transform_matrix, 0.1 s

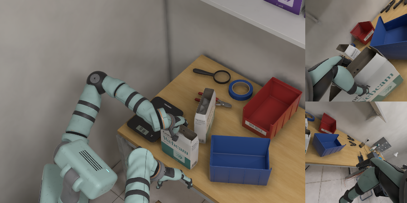R 465 41 331, 0 0 -100, 100 0 0, 81, tips 13 -10 103, 18 89 104, 3 89 105. L 511 374 160, 0 0 -100, -70 -72 0, 49, tips 13 -7 105, 18 -68 105, 4 -69 105. Camera 445 -734 1674, -2 65 -76, 100 -6 -7
right matrix: -0.001 1.000 -0.003 0.465 1.000 0.001 -0.002 0.041 -0.002 -0.003 -1.000 0.331; gripper: 0.081; thumb: 0.013 -0.010 0.103; index: 0.018 0.089 0.104; middle: 0.003 0.089 0.105
left matrix: 0.718 -0.696 -0.001 0.511 -0.696 -0.718 -0.001 0.374 0.000 0.002 -1.000 0.160; gripper: 0.049; thumb: 0.013 -0.007 0.105; index: 0.018 -0.068 0.105; middle: 0.004 -0.069 0.105

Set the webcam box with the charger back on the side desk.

right matrix: -0.001 1.000 -0.002 0.465 1.000 0.001 -0.001 0.041 -0.001 -0.002 -1.000 0.331
left matrix: 0.718 -0.696 -0.002 0.511 -0.696 -0.718 -0.001 0.374 -0.001 0.003 -1.000 0.159; gripper: 0.052; thumb: 0.013 -0.005 0.105; index: 0.018 -0.070 0.105; middle: 0.004 -0.071 0.105
